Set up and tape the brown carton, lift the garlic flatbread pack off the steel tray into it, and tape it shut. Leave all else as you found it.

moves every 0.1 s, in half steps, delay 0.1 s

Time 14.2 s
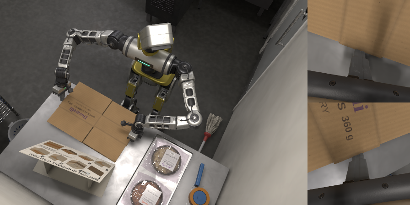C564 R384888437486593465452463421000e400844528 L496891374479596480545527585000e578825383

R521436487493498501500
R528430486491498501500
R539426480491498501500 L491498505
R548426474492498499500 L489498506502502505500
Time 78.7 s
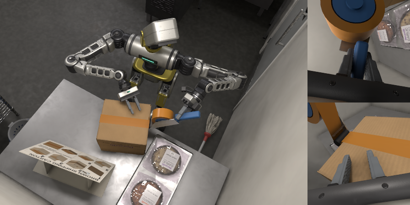C564 R502837398543539419412500453033e410827465 L553808375440536428558581493022e644820443

L471508501
L476514501
L486520498
L490526498
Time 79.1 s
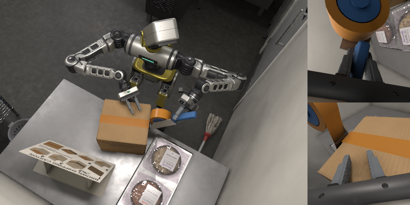C564 R502837398543539419412500453033e410827465 L550811375441537428559580493024e643819441

L489526500
L489526500
L489522500501502507500
L478506500501502498500
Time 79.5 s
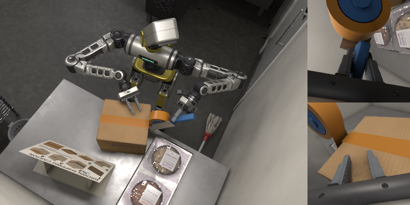C564 R502837398543539419412500453033e410827465 L550817375441537428559580493024e644820444

L467488501499502487500
L458472502498500480500
L456466501497500477500
L462472502497502486500
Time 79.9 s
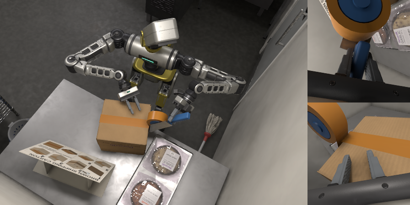C564 R501837398543539419412500453033e410827465 L545816376447545428570571493024e639818432

L476484501499502497500e484488476
hold
L492496499
L506494496502502510500
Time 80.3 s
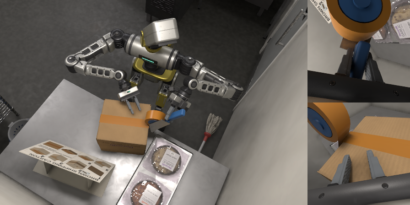C564 R502837398543539419412500453033e410827465 L542812376453549427578562492024e633815423

L524492495502502510500
L542488492501500509500
L544488493500500506490
L528492495500500504490
